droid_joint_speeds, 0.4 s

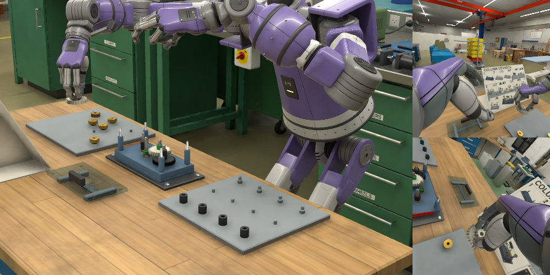R joints 110 58 -72 91 92 -64 -9, 585 -235 152, 1 2 -100, 76 65 2, 18, tips 15 30 124, 23 61 125, 6 65 125, -10 43 55. L joints 105 50 -51 119 68 -54 69, 531 35 331, 15 -71 -68, -93 13 -34, 67, tips 15 -6 125, 24 -88 126, 6 -88 125, -10 -41 66. Torso joints 406. Base. Camera 1408 1311 662, -59 -73 -34, -78 63 1

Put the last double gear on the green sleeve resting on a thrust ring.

[0.01, -0.10, 0.04, -0.18, 0.21, -0.15, 0.09, 0.96, 0.000, 0.000, 0.000, 0.000, 0.000, 0.000, 0.000, 0.000, 0.000, 0.000, 0.000, 0.000, 0.00, 0.00, 0.00, 0.00, 0.00, 0.00, 0.00, 0.30, 0.000, 0.000, 0.000, 0.000, 0.000, 0.000, 0.000, 0.000, 0.000, 0.000, 0.000, 0.000, 0.000, 0.000, 0.000, 0.000]
